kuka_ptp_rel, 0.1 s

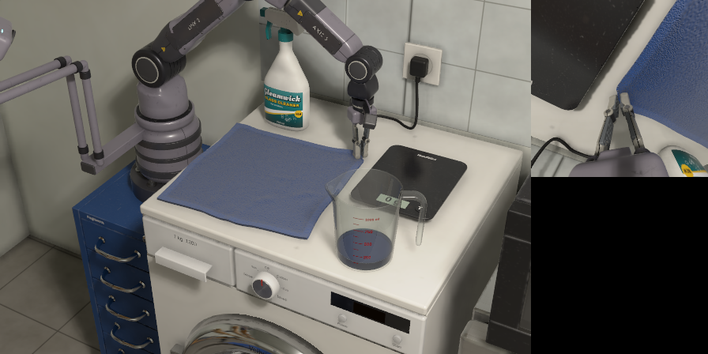R joints -1 42 84 0 54 40, 508 9 20, 0 0 -100, -63 -77 0, 3. Camera 1103 -1328 939, -44 70 -56, 86 51 -3

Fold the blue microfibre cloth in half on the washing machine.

PTP_REL {A1 0.36, A2 -0.89, A3 0.17, A4 -0.02, A5 0.57, A6 -0.83}
GRIP(5.8)
